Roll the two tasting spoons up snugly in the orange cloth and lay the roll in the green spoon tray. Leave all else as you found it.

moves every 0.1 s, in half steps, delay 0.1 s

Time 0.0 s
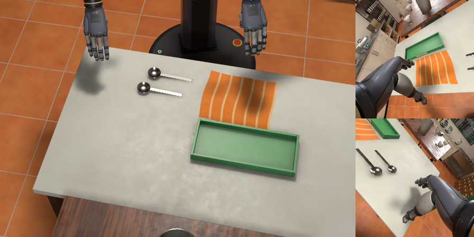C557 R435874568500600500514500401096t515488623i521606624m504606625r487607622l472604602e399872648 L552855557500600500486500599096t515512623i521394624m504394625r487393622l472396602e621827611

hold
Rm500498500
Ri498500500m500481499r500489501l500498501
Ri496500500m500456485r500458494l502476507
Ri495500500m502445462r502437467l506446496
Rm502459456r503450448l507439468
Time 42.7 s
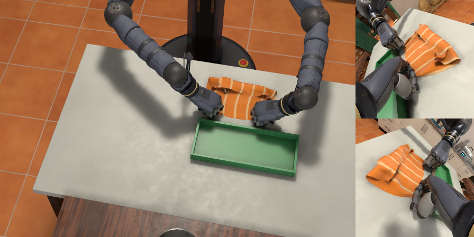C557 R524905520504600499597496477000t517537605i519551606m507544566r491540559l479540553e448856583 L568905510497600500597503477000t517461605i519447606m506456571r490460562l479461557e610856576

Rm500501498 Lm500500497r500500497l500500498
Rr500501499l500501499 Lm500500497l500500498
Rr500502499 Lm500500497r500499497l500499498
Lm500500497l500499498
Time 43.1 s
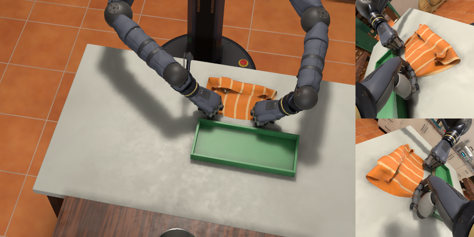C557 R524905520504600499597496477000t517537605i519551606m507545563r490541557l478541551e448856583 L568905510497600500597503477000t517461605i519447606m506456567r490460559l479461554e610856576

Lm500500497l500499498
Lm500499498r499499498
Lm500499498l500499499
Lr500499499
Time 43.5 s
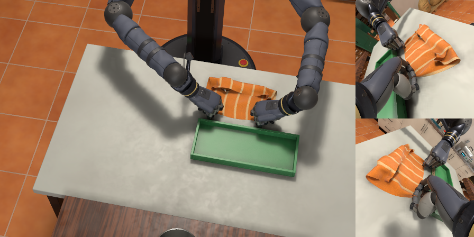C557 R524905520504600499597496477000t517537605i519551606m507545563r490543556l478541551e448856583 L568905510497600500597503477000t517461605i519447606m506455563r490458556l478459551e610856576

Lr500498499
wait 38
R495506504501500503500 L504502500
R495494509499498506500 L507490504498498499500
R496478514489500507500 L506470513488498500500
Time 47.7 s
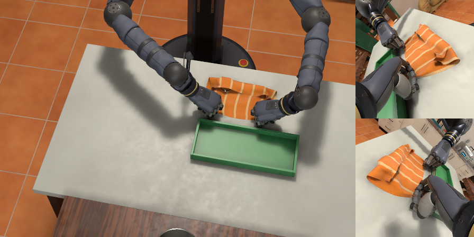C557 R523905520503600499597497477000t517537605i519551607m507545563r490543556l478541551e447856583 L568905510498600500597502477000t517461606i519447606m506455562r490457556l478459551e611856576

R500460523476500505500t501507497i501493497 L506448525477500503500
R501450533467500504500 L507436539467500504500
R503452541462500505500 L508436549462500505500
R505458547457500505500i502492496 L509446559458500508500i501507497
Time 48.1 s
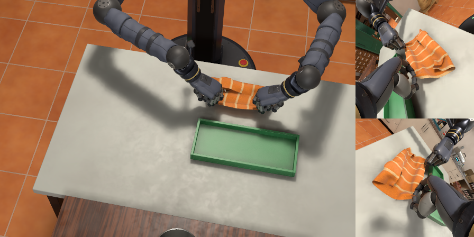C557 R524897525499598480598497478000t517538606i519552608m507545563r490543556l478541551e439852585 L569894516496598482597499478000t517460606i519447607m506455562r490457556l478459551e624855584

R505468554456498507500t502507496 L511456567454500507500e595486591
R506478560454498507500 L511468576452500506500e592478603
R508486565452500506500 L512480582451500508500t502493496
R508500565450500505500t501508496 L512498582451502508500
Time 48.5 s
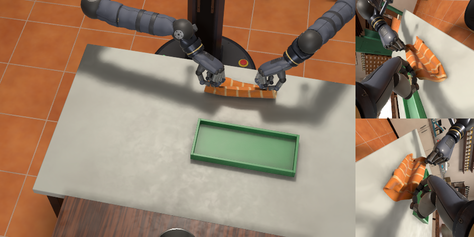C557 R525890536495586449598494481000t517538606i519551608m507545563r490543556l478541551e429848588 L571885529493586449598496479000t517460606i519447607m506455562r490457556l478459551e644852603

R507512562450500505500 L512514582452502506500
R505524559455500506500 L511530576455500506500
R506530552459500506500 L509540571459500506500
R503532541466500506500 L509540556467502504500
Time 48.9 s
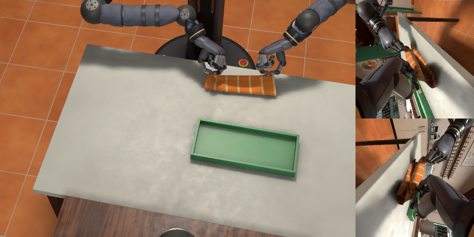C557 R527892548493563423598491483000t517538606i519551608m507545563r490543556l478541551e426861593 L573888545490563423598493481000t517461606i519447607m506455562r490457556l478459551e657844627

R502526532475500504500 L506534541475502504500
R497516517486500504500t501503498i501498497m500500502r500499502l500500501 L505520524t501498498i501501499m500500502r500501502l500500501
R492506505t500494500i499509499m500497504r500499504l500499503 L506508510t500507500i499492500m500501507r500501503l500501503
R489502498t500488501i498516500m499497509r500499506l501498507 L507502500t500513500i498486500m500500507r500502508l500501505
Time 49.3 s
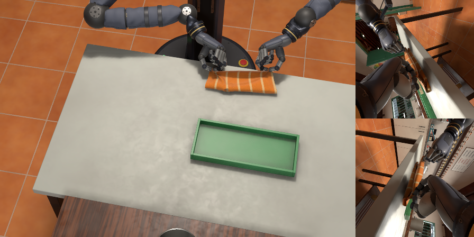C557 R527896554492550414598490485000t517538606i519553608m507545564r490542557l478541552e427871598 L574893552488551415598492481000t517460606i519446607m506455564r490457557l478459552e660837635

R491502499t500487502i498516501m499500509r500499505 L508500498t500514502i498486501m500502508r500501505l501501504
R493500500t500491502m500501506r500500502 L508500498t500509502m500500506
R495500501t500497500m500501503r500500502l500500502 L505500499t500504500m500500504r500500502l500500502
R495500501r500500502 L503500499
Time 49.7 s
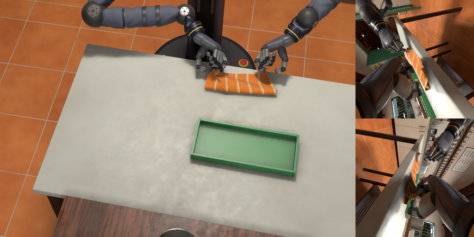C557 R525896554491550414598491485016t517525607i517569608m506543574r490541563l479539558e425871599 L576894552488551415598492481016t517474607i517431608m506457573r490459563l479460556e660836636

R497500501e497494498 Lr500500502l500500502
Rr500500502e499494497 Lr500500502
Ri500499500
Rt500498500i500501500r500499501 Lt500502500i500499500r500501501
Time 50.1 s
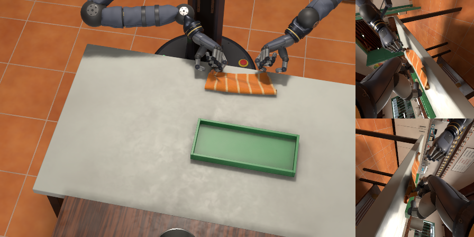C557 R524896554491550414598491485016t517525607i517569608m506543574r490541565l479539559e425870599 L576893551488551415598492481017t517475606i517431608m506456574r490459565l478460558e660836636

R497494501507500497500t498491501i499508500r500499501 L503494499505500499500t498508501i499492500l500501501
R493484500516500496500 L508486498516500496500
R486472501529500494500t499494500 L512474495529498494500l501501501
R478462501541500489500 L513464494542496492500t500502500
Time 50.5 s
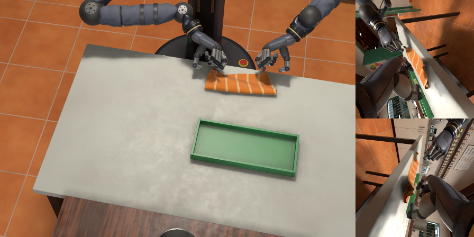C557 R524894554493558419598490484027t516517608i516577608m506543574r490540566l479539559e424868599 L578892551489559420598492480028t516482607i516424608m506456574r490460566l478461559e660835636

R475464504540500491500 L498466492541484501500
R476472505528500496500 L480480490530464513500
R477482503520500498500 L467492490522452518500
R476486502514500499500e478462506 L463496492518448520500
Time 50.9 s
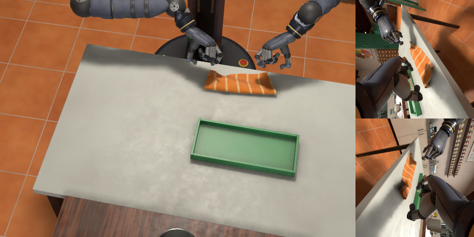C557 R519888556496576435598490482029t516516607i516577608m506543574r490540566l479539559e418856598 L576887550498577436600500497029t516483607i516423608m506456574r490460566l479461560e659839632

R476488502513500501500e480466507 L461496491517446522500
R476488502514500499500 L462494489516446524500
R477488500514502499500 L462494489517448522500
R477488500513502501500 L462498489517448522500
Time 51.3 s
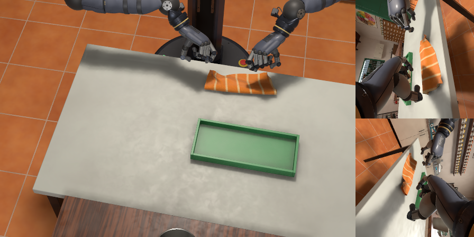C557 R513885556496583445598492480029t516516607i516577608m506543574r490540566l479539559e412848600 L568887548509587451590514541029t516483607i516423608m506456574r490460566l479461560e654850621

R478488501513500501500 L462496489517446522500e460554442
R476488502512500500500 L464498490517448522500
R476488502512500500500 L464496490518448520500
R476488502514500499500 L464496490520448521500
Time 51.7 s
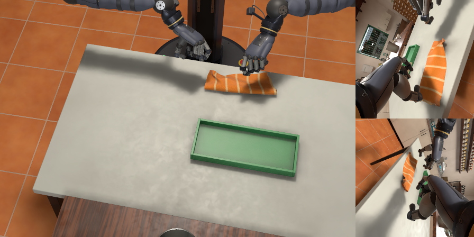C557 R508883557495588452598494479029t516516607i516577608m506543574r490540566l479539559e409844602 L560886546510594466564519574029t516483607i516423608m506456574r490460566l479461560e644862608

R477488500514502499500 L464498490520448521500
R478488501513502501500 L465500489520450521500
R478488501512500500500 L467502490518452520500
R478488501512500500500 L470508492518454517500
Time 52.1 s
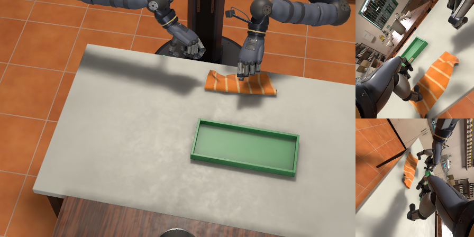C557 R503880557495592461598496478029t516516607i516577608m506543574r490540566l479539559e406840605 L552886544504599484529515595029t516483607i516423608m506456574r490460566l479461560e630871597

R483490501509500501500 L476526493513466513500
R492494502504500500500 L487544495508480507500
R499498502503500499500 L497552498502490504500
L500546500
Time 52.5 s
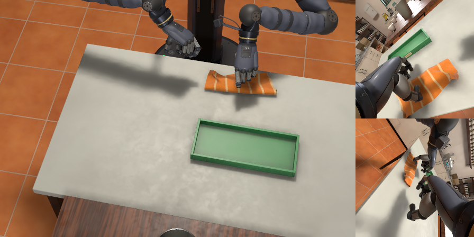C557 R500879558495594465597497478029t516516607i516577608m506543574r490540566l479539559e405839606 L549893543499600491511509599029t516483607i516423608m506456574r490460566l479461560e624876595

R500500500 L500530500500500500500
hold
hold
hold
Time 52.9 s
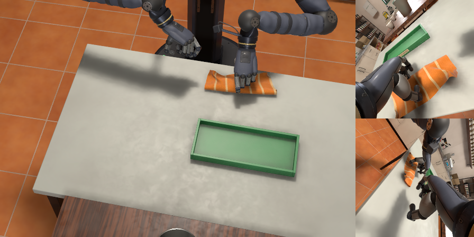C557 R500879558495594466597497478029t516516607i516577608m506543574r490540566l479539559e405839606 L549898543499600491510509599029t516483607i516423608m506456574r490460566l479461560e624879597

L501508503
L501518503502500501500
L500522500
L500520500
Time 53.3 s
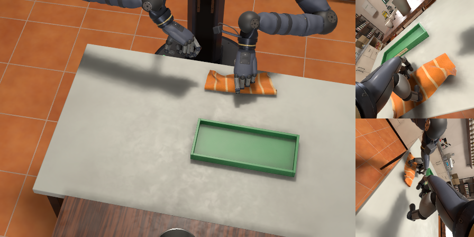C557 R500879558495594466597497478029t516516607i516577608m506543574r490540566l479539559e405839606 L549901544498600491511509599029t516483607i516423608m506456574r490460566l479461560e625880598

L500520500
L500516500
L500510500
hold
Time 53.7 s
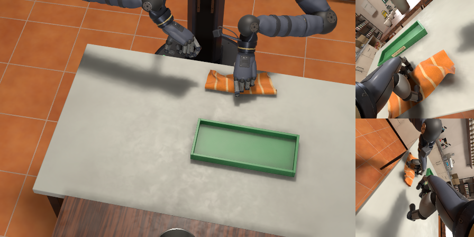C557 R500879558495594466597497478029t516516607i516577608m506543574r490540566l479539559e405839606 L548904544498600491511509599029t516483607i516423608m506456574r490460566l479461560e625881600

L502502501501500498500t501495500i501505500
Lt501494500
L500502500i501505500
Li500505500
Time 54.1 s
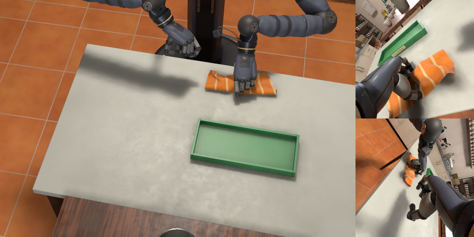C557 R500879558495594466597497478029t516516607i516577608m506543574r490540566l479539559e405839606 L549904544499600492511508599021t517478607i517428608m506456574r490460566l479461560e625881600

Lt500499500i500505500
Lt500499500i500505500
Lt500504500i501505500
Li501505500
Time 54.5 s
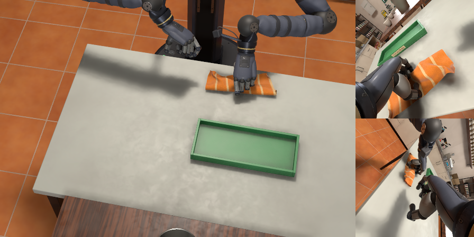C557 R500879558495594466597497478029t516516607i516577608m506543574r490540566l479539559e405839606 L549904544499600492511508599018t517477606i517433608m506456574r490460566l479461560e625881600

Li501506500
Li501506499
Li501506499
Li500505500
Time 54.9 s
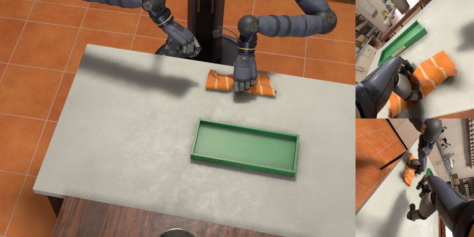C557 R500879558495594466597497478029t516516607i516577608m506543574r490540566l479539559e405839606 L549904544499600492511508599018t517480606i519440608m506456574r490460566l479461560e625881600

Li500505500
Li500505500
Li501505500
Li501505499
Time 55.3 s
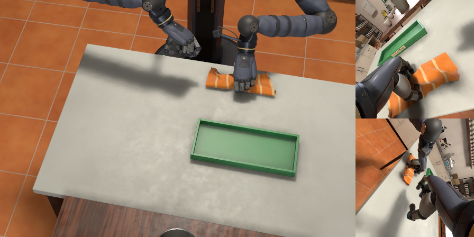C557 R500879558495594466597497478029t516516607i516577608m506543574r490540566l479539559e405839606 L549904544499600492511508599015t517480606i519445608m506456574r490460566l479461560e625881599

Li501505499
Li501505499
Lt500499500i500501500
Lt500496499i500502498m500500499r500500499l500500499
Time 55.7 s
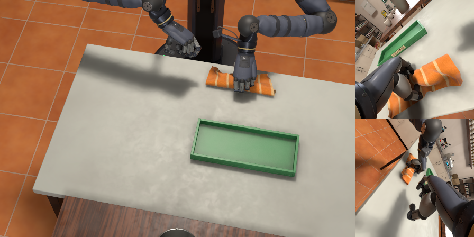C557 R500879558495594466597497478029t516516607i516577608m506543574r490540566l479539559e405839606 L549904544499600492511508599012t517480606i520451608m506456574r490460566l479461560e625881599

Lt500493499i500504497m500500497r500500497l500500497
Lt501493499i501505497l501500497
Lt500494499i501506497m500500497r500500497
Lt501494498m500500497r500500497l501499497
